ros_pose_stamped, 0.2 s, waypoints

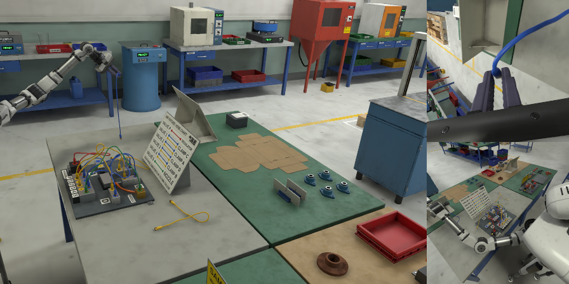R 865 419 425, 71 11 -70, -61 -40 -68, 13. Base. Camera 575 -1718 1003, 36 83 -43, 93 -37 5
pose: {position: {x: 0.8646, y: 0.4188, z: 0.4249}, orientation: {x: -0.783, y: 0.485, z: -0.295, w: 0.254}}
gripper: {position: 0.0125}
base: {forward: 0.0000, left: 0.0000, turn_left: 0.000}

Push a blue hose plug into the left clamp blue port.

pose: {position: {x: 0.8590, y: 0.3780, z: 0.3349}, orientation: {x: -0.865, y: 0.369, z: -0.323, w: 0.103}}
gripper: {position: 0.0000}
base: {forward: 0.0000, left: -0.0006, turn_left: -0.001}
